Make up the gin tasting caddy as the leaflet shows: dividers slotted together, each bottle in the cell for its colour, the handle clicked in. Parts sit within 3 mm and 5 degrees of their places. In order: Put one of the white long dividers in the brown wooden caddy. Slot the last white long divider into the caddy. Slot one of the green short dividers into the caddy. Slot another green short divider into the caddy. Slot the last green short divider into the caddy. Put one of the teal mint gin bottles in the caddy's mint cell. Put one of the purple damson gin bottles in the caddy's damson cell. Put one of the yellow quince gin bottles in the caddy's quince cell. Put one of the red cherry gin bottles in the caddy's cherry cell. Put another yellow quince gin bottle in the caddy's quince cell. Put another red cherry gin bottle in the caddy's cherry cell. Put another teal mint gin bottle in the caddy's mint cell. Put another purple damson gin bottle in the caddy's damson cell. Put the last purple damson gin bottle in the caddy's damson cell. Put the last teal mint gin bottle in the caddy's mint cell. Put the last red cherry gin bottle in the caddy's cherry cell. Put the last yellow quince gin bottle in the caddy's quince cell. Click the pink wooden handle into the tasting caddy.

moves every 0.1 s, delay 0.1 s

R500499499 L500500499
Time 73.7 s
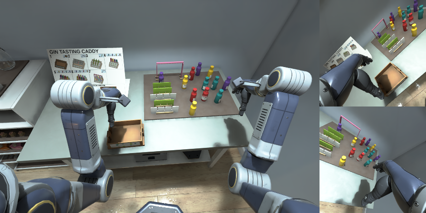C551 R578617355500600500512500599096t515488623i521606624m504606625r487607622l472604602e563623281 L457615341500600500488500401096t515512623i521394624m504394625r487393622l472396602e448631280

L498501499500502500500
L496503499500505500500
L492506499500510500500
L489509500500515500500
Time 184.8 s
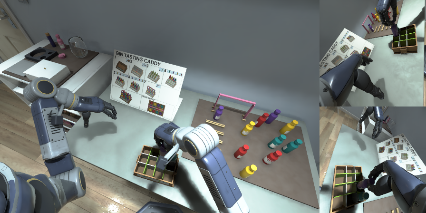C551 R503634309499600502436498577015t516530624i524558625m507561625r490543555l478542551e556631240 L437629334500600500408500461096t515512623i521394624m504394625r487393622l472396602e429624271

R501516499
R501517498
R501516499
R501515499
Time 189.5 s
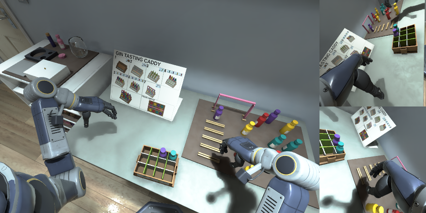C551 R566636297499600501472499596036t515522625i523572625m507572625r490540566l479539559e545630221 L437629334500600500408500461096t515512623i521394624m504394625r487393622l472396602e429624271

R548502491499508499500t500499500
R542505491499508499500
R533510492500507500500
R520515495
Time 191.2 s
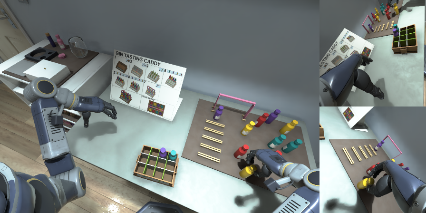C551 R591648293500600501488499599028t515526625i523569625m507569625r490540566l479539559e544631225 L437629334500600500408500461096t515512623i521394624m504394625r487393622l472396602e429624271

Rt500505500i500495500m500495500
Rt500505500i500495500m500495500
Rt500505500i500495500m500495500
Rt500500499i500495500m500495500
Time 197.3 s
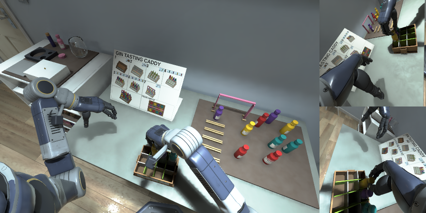C551 R495643312497600502436497577016t514532624i523562625m506562625r490542556l478542551e561630244 L437629334500600500408500461096t515512623i521394624m504394625r487393622l472396602e429624271

R500510499
R500506498
R501504499
R501502499
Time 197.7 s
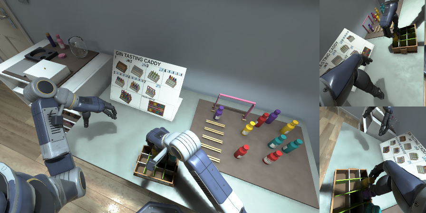C551 R495647312497600502436497577016t514532624i523562625m506562625r490542556l478542551e560631240 L437629334500600500408500461096t515512623i521394624m504394625r487393622l472396602e429624271

hold
hold
R500501499t501506499i500496499m500497499
Rt500501500i500499500m500499500
Rt500498500i500502500m500502500
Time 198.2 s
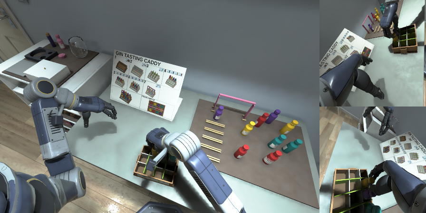C551 R495648312497600502436497577016t514532624i524562625m506562625r490542556l478542551e560631239 L437629334500600500408500461096t515512623i521394624m504394625r487393622l472396602e429624271

Rt500497500i500503500m500503500
Rt500496500i500504500m500504500
Rt500494500i500506500m500506500r500499502l500499501
Ri500504500r500498506l501497503
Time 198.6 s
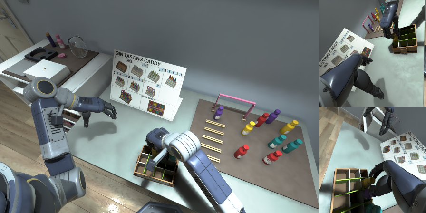C551 R495648312497600502436497577023t514528625i524566625m506566625r490542556l478542551e560631239 L437629334500600500408500461096t515512623i521394624m504394625r487393622l472396602e429624271

Rt501497500m500503500r500499505l500499504
Rr500499503l500499503
Rr500500502l500500506
Rr500500502
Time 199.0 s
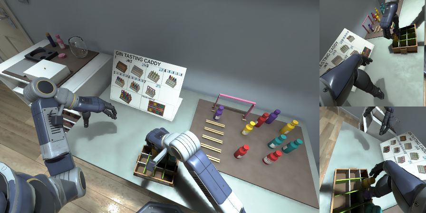C551 R495648312497600502436497577031t515524625i524569625m506570625r490541561l478540555e560631239 L437629334500600500408500461096t515512623i521394624m504394625r487393622l472396602e429624271

Rr500500502
Rr500500502
Rr500500502
Rr500500502
R501497499r500500502
R500494499
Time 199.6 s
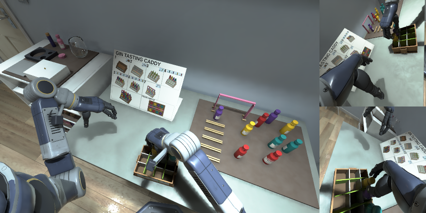C551 R495648312497600502436497577031t515524625i524569625m506570625r490541564l478540559e560631239 L437629334500600500408500461096t515512623i521394624m504394625r487393622l472396602e429624271

R500489499
R502483498
R504483498499504500500
R505488498499510500500
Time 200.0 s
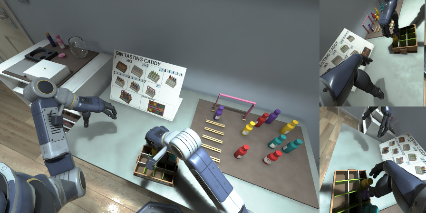C551 R495643312497600502436497577031t515524625i524569625m506570625r490541566l478540559e561630243 L437629334500600500408500461096t515512623i521394624m504394625r487393622l472396602e429624271

R506494497500515500500i500501500
R507498496500518500500
R508499496499519499500t500499500m500501500
R508499497499519499500
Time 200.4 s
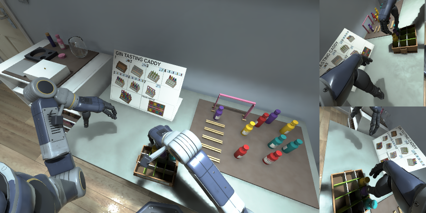C551 R497640311497600502453497588031t515524625i524570625m506570625r490541566l478540559e560631243 L437629334500600500408500461096t515512623i521394624m504394625r487393622l472396602e429624270

R508500498500519499500e501499506
R508500498499518499500
R508500498499518499500i500501500
R507500497499519499500
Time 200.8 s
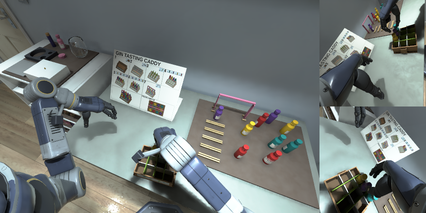C551 R500640310499600501480499598032t515523625i524570625m506571625r490541566l478540559e560630245 L437629334500600500408500461096t515512623i521394624m504394625r487393622l472396602e429624271

R505503497500515500500
R503509498500507500500
R503513497
R502513497
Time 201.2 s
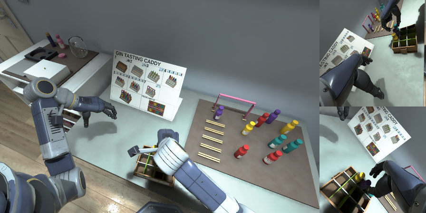C551 R502642310500600500501500600033t515523625i524571625m506571625r490541566l478540559e559630245 L437629334500600500408500461096t515512623i521394624m504394625r487393622l472396602e429624271

R501510499
R500507500
R501505499
R501502499
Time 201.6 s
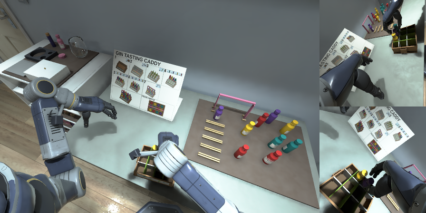C551 R503647309500600500501500600033t515523625i524571625m506571625r490541566l478540559e559631241 L437629334500600500408500461096t515512623i521394624m504394625r487393622l472396602e429624271

hold
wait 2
Rt500506500i500495500m500495500
hold
Ri500495500m500495500
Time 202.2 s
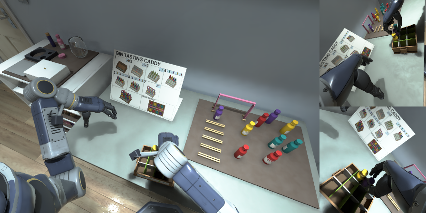C551 R503647309500600500501500600031t515524625i524570625m506570625r490541566l478540559e559631240 L437629334500600500408500461096t515512623i521394624m504394625r487393622l472396602e429624271

Rt500505500i500495500m500495500
Rt500504500i500495500m500495500
Rt500504500i500495500m500495500
Rt500500499i500495500m500500499
